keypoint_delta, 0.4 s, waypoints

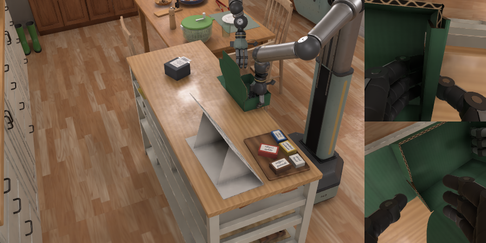R 245 1127 1870, -5 87 -49, 6 -49 -87, 46, tips 0 -33 145, 23 31 147, 0 31 147, -23 31 147. L 308 1235 1638, -7 100 -2, 35 0 -94, 3, tips 0 12 144, 23 -9 146, 0 -9 146, -23 -10 146. Base. Camera 1259, -4 63 78, 100 7 0

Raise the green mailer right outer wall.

R553540567468470434438427460t500500500i500500500m500500500r500499500 L500501501498499504502499496t500474485i500514494m500515494r500514494 B500500500
